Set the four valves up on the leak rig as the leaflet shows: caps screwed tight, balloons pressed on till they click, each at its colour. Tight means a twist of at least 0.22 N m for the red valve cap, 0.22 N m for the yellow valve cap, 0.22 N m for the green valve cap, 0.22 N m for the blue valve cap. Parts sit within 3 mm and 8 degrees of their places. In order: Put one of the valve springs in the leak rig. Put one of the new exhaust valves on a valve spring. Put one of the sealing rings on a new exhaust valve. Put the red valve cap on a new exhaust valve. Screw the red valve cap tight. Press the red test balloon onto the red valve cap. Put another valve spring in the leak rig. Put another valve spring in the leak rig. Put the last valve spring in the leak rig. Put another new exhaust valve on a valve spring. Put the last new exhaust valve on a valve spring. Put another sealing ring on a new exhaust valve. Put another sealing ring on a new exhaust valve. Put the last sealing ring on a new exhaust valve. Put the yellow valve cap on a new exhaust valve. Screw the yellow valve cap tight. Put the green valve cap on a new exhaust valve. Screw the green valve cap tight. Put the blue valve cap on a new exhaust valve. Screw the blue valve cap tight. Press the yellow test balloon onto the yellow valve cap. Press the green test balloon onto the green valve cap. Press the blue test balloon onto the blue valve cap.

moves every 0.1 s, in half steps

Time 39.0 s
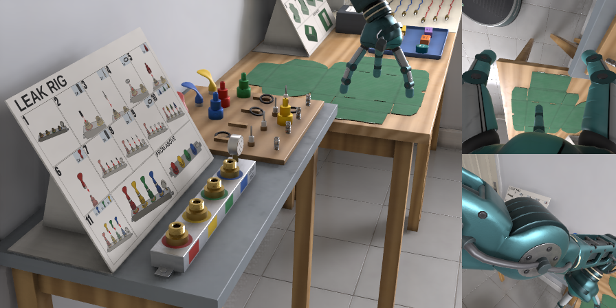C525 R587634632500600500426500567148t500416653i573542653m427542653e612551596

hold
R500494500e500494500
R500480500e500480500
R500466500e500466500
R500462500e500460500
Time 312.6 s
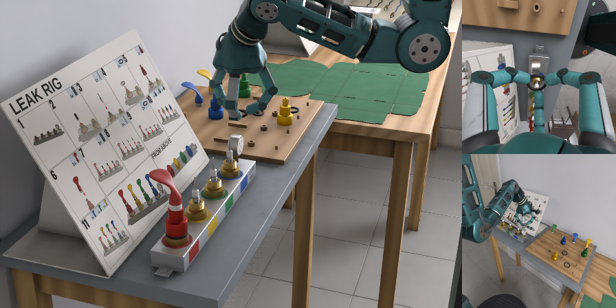C525 R505620550500600500572500431028t500475636i516509636m480512636e581581538

R474498403498474499500m505499498
R474498403498474499500m505499498
R474498403498474499500m505499498
R474498403497474501500m505499498
R474498405497476501500m505499498
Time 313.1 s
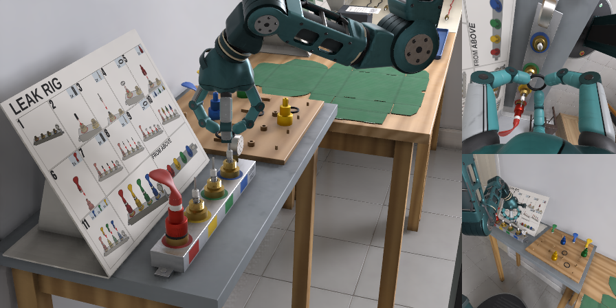C525 R499620526500600501586500449028t500475636i516509636m480512636e574581536

R474500410498478499500m505499498
R471502417498480499500i497499499m505499498
R464508429500484500500m505499498
R461514443499488502500m505499498
R467520459497492501500t500503498m505499498
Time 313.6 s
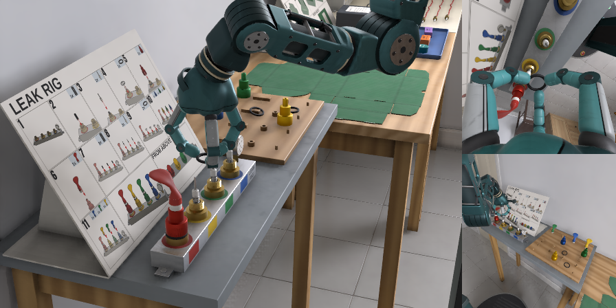C525 R491621506500600501593500464028t500475636i516509637m480512637e564579529

R476522473m505499497
R488518487500498500500m505499497
R496514494i498499499m504500498
Rm504500498
Rm504500498
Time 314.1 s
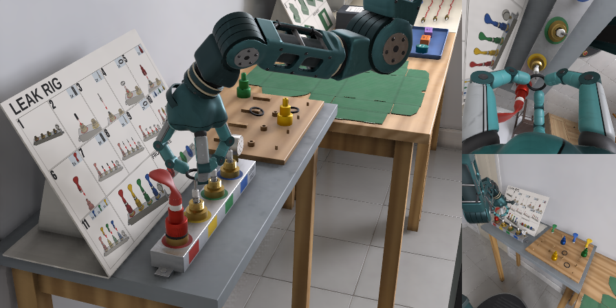C525 R488625502501600500594500466028t500475636i516509637m480512636e561578527

Rm504500498
R499500502m504500498
Rm504500499
Rm504500499
R500504500m504500498
R500512500m504499498
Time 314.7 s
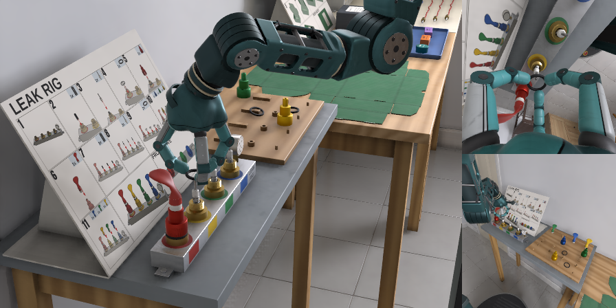C525 R488626502500600500594500466028t500475636i516509637m480512637e561578527

R500520500m504499498
R499528502m504499498
R497532501t500502499m504499498
R497530501m504499498
R497526501m504499498
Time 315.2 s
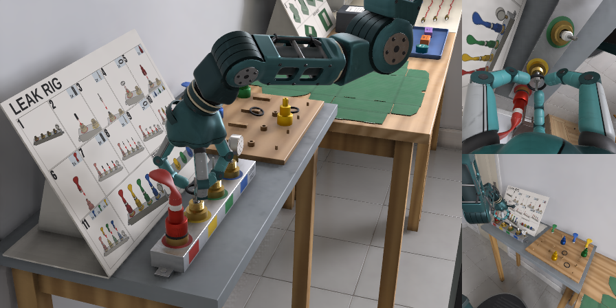C525 R487633502501600500594500466028t500475636i516509637m480512637e562578527

R500526500i497499498m504499498
R502524501i497499498m504499498
R500518500i497499498m504499498
R500510500i497499498m504499498
Ri497499498m504499498
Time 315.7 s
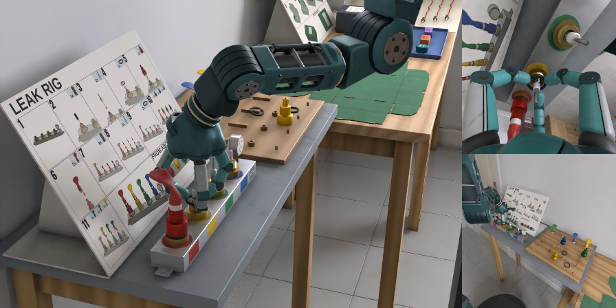C525 R487638502500600500594500466028t500475636i516509637m480512637e562578527

R500500500i497499498m504499498
Ri497499499m504499498
Ri497499499m504499498
Ri497499498m504499498
R501502498i497499498m504499498
R503504499i497499498m504499498
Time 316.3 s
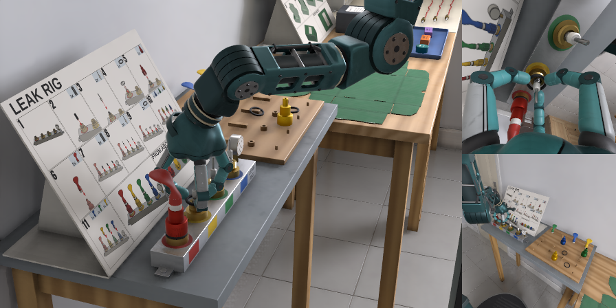C525 R487638502500600500594500466028t500475636i516509637m480512637e562578527

R503506499i497499498m504499498
R502508501i497499498m504499498
R500510500i497499499m504499498
R500514500t500503499i497499499m505499498
R501516498i497499499m505499497
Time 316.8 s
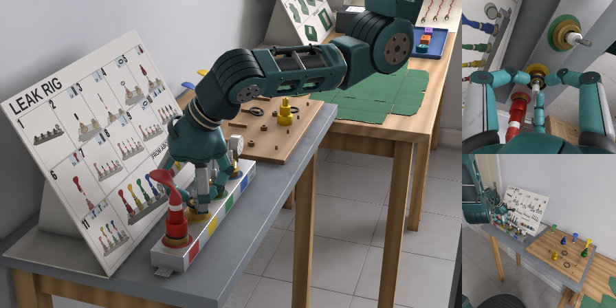C525 R488639502500600501594500466028t500475635i517510636m480512637e562578527

R501518498i496498498m506499497
R501512498i496498498m505499497
R501506498i496498498m505499497
Ri496499498m505499498
Ri496498498m505499498
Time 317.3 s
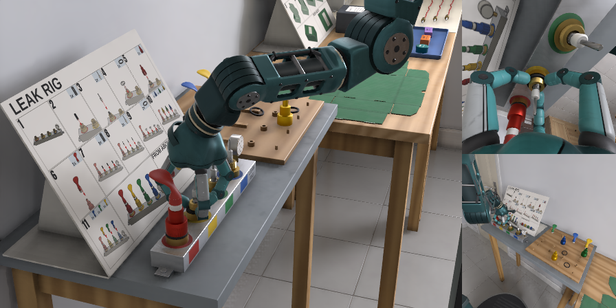C525 R488642502500600500594500466028t500475636i517510637m480511636e562578527

Rm505499498
Ri496498498m505499498
Rt500502499i498499499m503500499
Rt500500499i499500500m501500500
Rt500499500i501501500m499501500
Rt500498500i502501500m498501500
Rt500497500i503502500m497502500
Rt500496500i503502500m497502500
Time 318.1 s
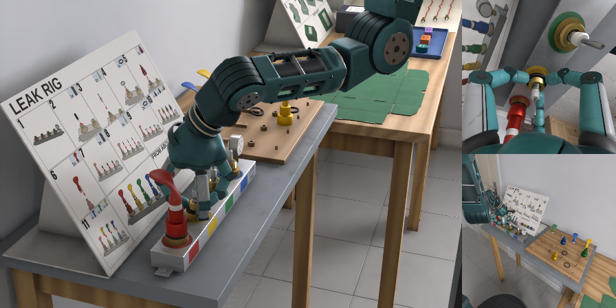C525 R488642502500600500594500466032t500473636i518510637m479512636e562578527

Rt500495500i508505500m496503500
Rt500498500i507504500
hold
hold
hold
hold
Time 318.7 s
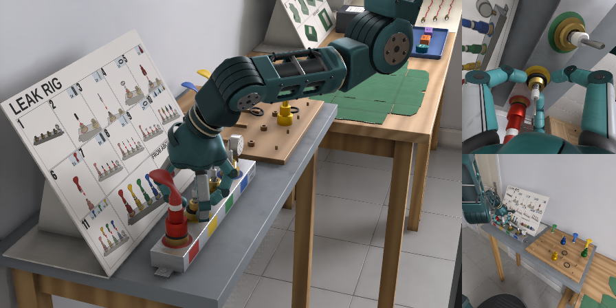C525 R488642502500600500594500466043t500470636i526515637m475515636e562578527

R500494500
R500484500
R500470500
R500458500
R500450500
